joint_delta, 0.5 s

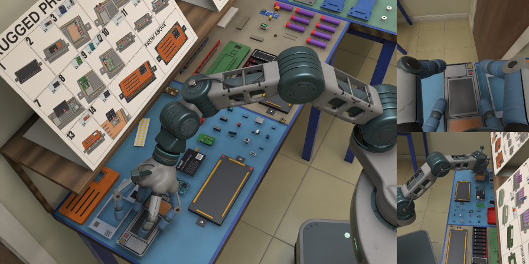R joints 65 -71 46 67 -40 29 114, 694 107 74, 37 61 -70, 35 -79 -50, 88, tips 0 -50 158, 50 0 157, 0 57 158, -57 0 158. Torso joints 484. Base. Camera 434 551 1061, 12 -58 -81, -99 -10 -8

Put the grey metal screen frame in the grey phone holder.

R666378411629478490455485t500501500m500465491r535500491 T499 B500500500
